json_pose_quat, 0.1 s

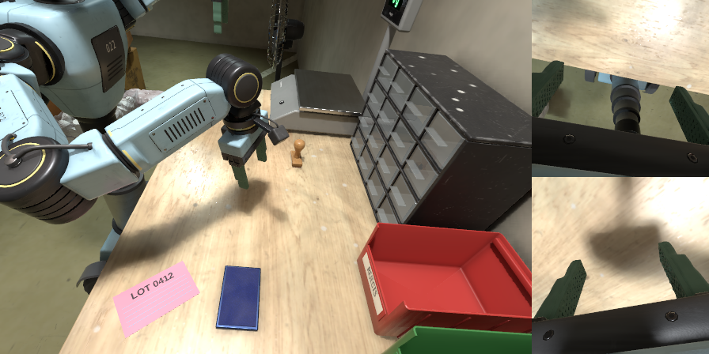R 510 -290 105, 20 10 -98, -40 -90 -17, 76. L 382 119 287, -1 0 -100, 0 -100 0, 110. Camera 517 -721 484, 4 73 -68, 100 3 9
{"right": {"position": [0.510, -0.290, 0.105], "rotation": [0.069, -0.971, 0.210, -0.087], "gripper": 0.076}, "left": {"position": [0.382, 0.119, 0.287], "rotation": [0.002, 1.000, 0.001, -0.005], "gripper": 0.110}}

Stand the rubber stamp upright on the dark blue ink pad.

{"right": {"position": [0.540, -0.243, 0.106], "rotation": [0.046, -0.975, 0.199, -0.093]}, "left": {"rotation": [0.003, 1.000, 0.000, -0.005]}}
